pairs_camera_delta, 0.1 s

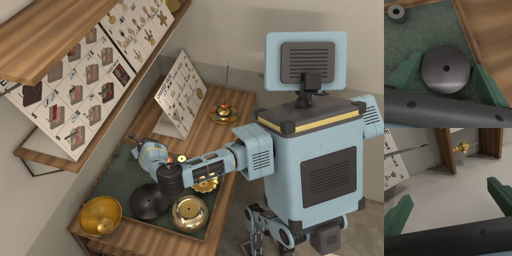R 365 -296 1526, -87 -49 0, 30 -54 -79, 110. L -276 119 1582, -41 18 89, 74 -50 45, 76. Base. Camera 1274, -1 -67 -74

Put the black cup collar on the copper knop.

R: position x=+0 y=+0 z=+0 | L: position x=-1 y=+0 z=+0 grip=-40 | base forward=+0 left=+0 turn_left=+0.0
